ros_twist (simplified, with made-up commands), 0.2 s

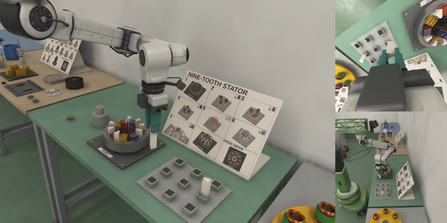R 525 -286 197, 1 -1 -100, 34 94 0, 22. Base. Camera -1 -755 616, 70 55 -46, 64 -77 5

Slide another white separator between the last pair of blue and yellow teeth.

twist: {linear: {x: 0.062, y: 0.271, z: 0.002}, angular: {x: 0.01, y: 0.00, z: -0.44}}
gripper: {position: 0.000}
cmd_vel: {linear: {x: 0.000, y: 0.000}, angular: {z: 0.00}}
